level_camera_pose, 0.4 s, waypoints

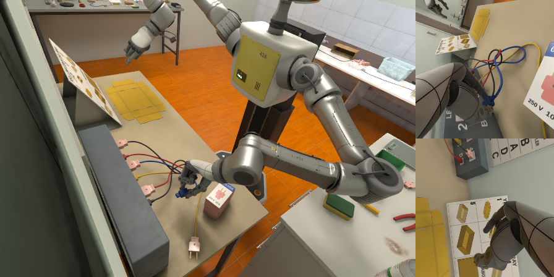R -279 432 942, -52 83 20, -34 1 -94, 30, tips 13 19 134, 16 83 135, 7 47 80, -11 43 71. L 13 572 376, -43 86 -29, 57 1 -82, 6, tips 16 -36 133, 17 -67 136, 7 -49 68, -11 -46 60. Base. Camera 686, 10 67 73, 99 -14 0
R430608485448583520466501406030t500500500i500500500m500500500r500500500 L503643344457586471557501418006t500500500i500500500m500500500r500500500 B500500500

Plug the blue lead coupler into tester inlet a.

Rr500501500 L500652326458586470559500420000t504461481i509544474
